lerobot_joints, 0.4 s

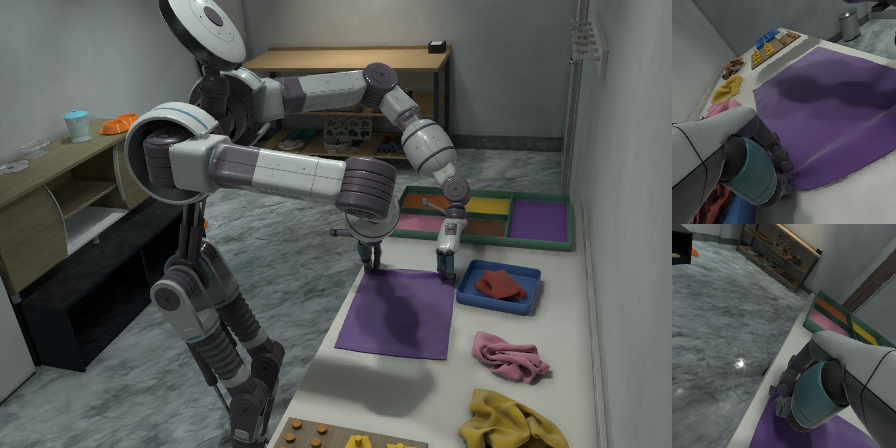R joints 104 13 -129 113 38 -23 47, 420 176 21, 0 1 -100, 6 100 1, 0, tips 24 51 151, 30 71 154, 6 67 153. L joints 105 41 -128 87 -36 35 93, 656 162 22, 0 -2 -100, 5 100 -2, 0, tips 23 -49 152, 30 -70 154, 6 -68 153. Torso joints 529. Base. Camera 716 -1452 1024, -21 87 -45, 98 20 -7
{"right_j1.pos": 103.7, "right_j2.pos": 13.0, "right_j3.pos": -129.0, "right_j4.pos": 113.1, "right_j5.pos": 38.0, "right_j6.pos": -22.7, "right_j7.pos": 46.7, "right_grip.pos": 0, "right_thumb_x.pos": 23.7, "right_thumb_y.pos": 50.9, "right_thumb_z.pos": 150.8, "right_index_x.pos": 30.5, "right_index_y.pos": 71.3, "right_index_z.pos": 153.9, "right_middle_x.pos": 6.0, "right_middle_y.pos": 67.3, "right_middle_z.pos": 152.5, "left_j1.pos": 104.7, "left_j2.pos": 40.9, "left_j3.pos": -128.0, "left_j4.pos": 86.9, "left_j5.pos": -36.4, "left_j6.pos": 35.2, "left_j7.pos": 93.4, "left_grip.pos": 0, "left_thumb_x.pos": 22.7, "left_thumb_y.pos": -49.0, "left_thumb_z.pos": 151.6, "left_index_x.pos": 30.4, "left_index_y.pos": -70.2, "left_index_z.pos": 154.2, "left_middle_x.pos": 5.9, "left_middle_y.pos": -68.0, "left_middle_z.pos": 152.6, "t1.pos": 529.4, "forward.pos": 0.0, "left.pos": 0.0, "turn_left.pos": 0.0}

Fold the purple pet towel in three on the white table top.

{"right_j1.pos": 105.1, "right_j2.pos": 13.3, "right_j3.pos": -129.1, "right_j4.pos": 114.4, "right_j5.pos": 38.6, "right_j6.pos": -23.0, "right_j7.pos": 47.0, "right_grip.pos": 0, "right_thumb_x.pos": 24.7, "right_thumb_y.pos": 74.9, "right_thumb_z.pos": 140.8, "right_index_x.pos": 29.4, "right_index_y.pos": 52.5, "right_index_z.pos": 146.2, "right_middle_x.pos": 6.5, "right_middle_y.pos": 62.6, "right_middle_z.pos": 150.1, "left_j1.pos": 106.1, "left_j2.pos": 41.1, "left_j3.pos": -128.6, "left_j4.pos": 88.2, "left_j5.pos": -36.8, "left_j6.pos": 35.1, "left_j7.pos": 94.6, "left_grip.pos": 0, "left_thumb_x.pos": 24.7, "left_thumb_y.pos": -74.5, "left_thumb_z.pos": 140.8, "left_index_x.pos": 29.2, "left_index_y.pos": -49.7, "left_index_z.pos": 146.2, "left_middle_x.pos": 6.3, "left_middle_y.pos": -61.8, "left_middle_z.pos": 149.6, "t1.pos": 529.7, "forward.pos": -0.1, "left.pos": 0.0, "turn_left.pos": 0.0}
